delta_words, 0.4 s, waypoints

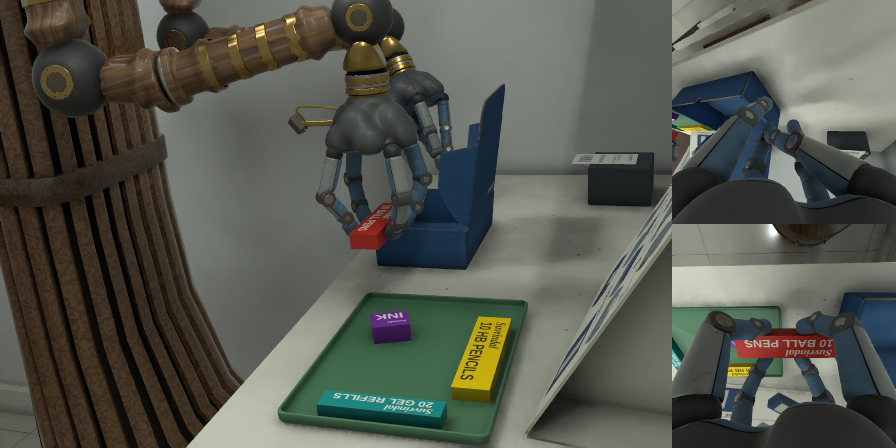R 29 335 1043, 0 100 -1, 91 0 41, 56, tips 0 -38 178, 37 -1 177, -1 38 178, -39 0 177. L 157 352 1447, 26 88 -40, -4 42 91, 0, tips 0 -27 161, 32 -5 189, -1 -35 190, -24 -3 188. Base. Camera 1254, -3 30 95, 100 9 0

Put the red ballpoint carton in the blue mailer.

R right 29 down 5 away 143 tipaway 1 close 15t500508497i491504497m503488495r511496496 L right 0t500499499i500501500m501504499r492500501 B500500500
